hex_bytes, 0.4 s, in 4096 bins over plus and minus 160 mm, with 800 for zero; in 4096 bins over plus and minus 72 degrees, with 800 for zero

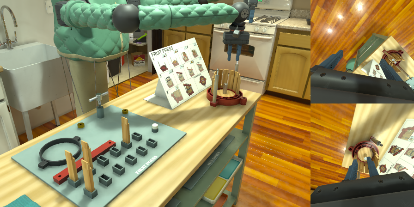R 373 370 1215, 1 100 0, -100 1 7, 28. L 553 251 1600, 0 100 0, -16 0 -99, 110. Base. Camera 615, 0 45 89, 100 0 0

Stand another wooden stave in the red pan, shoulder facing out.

BD5BCD7AA7FE7FF720BF18047FE804800800800000800800800
